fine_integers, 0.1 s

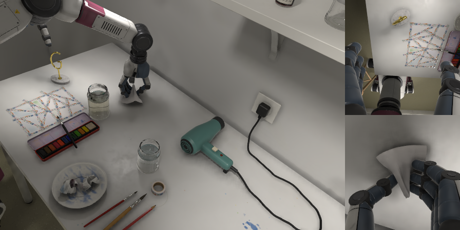R 754 -296 768, -4 4 -100, -66 75 6, 18, tips 0 -16 142, 23 24 147, 0 20 146, -23 17 145. L 527 -57 976, 0 0 -100, 0 -100 0, 126, tips 0 76 145, 23 -74 147, 0 -74 147, -23 -74 147. Camera 174 -947 1481, 58 45 -68, 69 -71 13
75387,-29582,76774,11067,-29103,-793,1759,0,-1575,14172,2303,2390,14659,0,1953,14551,-2303,1708,14516,52673,-5657,97606,31392,6,7,12610,0,7574,14486,2303,-7406,14654,0,-7406,14654,-2303,-7406,14654

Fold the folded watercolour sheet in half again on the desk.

74918,-32631,76774,11049,-29130,-794,664,0,-1775,14272,2303,1802,14551,0,1753,14551,-2303,1808,14516,52728,-5697,97515,31399,9,-12,12610,0,7574,14486,2303,-7406,14654,0,-7406,14654,-2303,-7406,14654
